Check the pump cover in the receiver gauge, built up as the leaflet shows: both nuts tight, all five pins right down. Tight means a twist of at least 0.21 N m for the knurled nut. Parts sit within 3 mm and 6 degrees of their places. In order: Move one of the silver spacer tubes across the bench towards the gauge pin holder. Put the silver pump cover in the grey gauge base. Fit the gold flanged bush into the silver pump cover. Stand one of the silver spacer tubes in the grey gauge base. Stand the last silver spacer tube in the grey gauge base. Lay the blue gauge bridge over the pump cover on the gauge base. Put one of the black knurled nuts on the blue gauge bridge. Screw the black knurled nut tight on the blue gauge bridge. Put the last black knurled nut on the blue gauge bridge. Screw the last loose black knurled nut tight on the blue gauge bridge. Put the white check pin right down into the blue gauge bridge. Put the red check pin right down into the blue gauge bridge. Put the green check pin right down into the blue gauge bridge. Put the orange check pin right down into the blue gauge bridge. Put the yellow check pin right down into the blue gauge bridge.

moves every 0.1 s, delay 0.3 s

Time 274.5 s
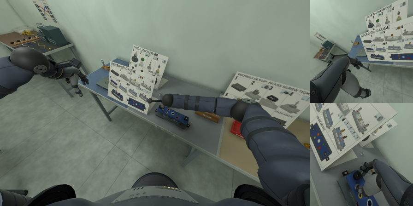C550 R515650368500600501500499600032t516525624i524572626m507571625r490540566l479539560e586581309 L409588348500600500518500402073t515497625i524409626m506409626r490460566l479461559e365556261 E500550

R483498475t514509500m500501500
R520501481t505505500
R542502495t501502500
R537503513t499500500
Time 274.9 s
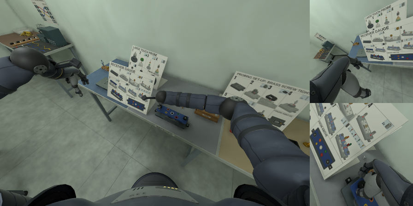C550 R504650371500600500500500600034t511520625i524569625m507569625r490540566l479539560e576582313 L409588349500600500518500402073t515497625i524409626m506409626r490460566l479461559e365556261 E500550

R514502523m499495499e497495503
R479499519m500499500e475497510 L500500500
R457499505e464502511
R462500485 L496501500
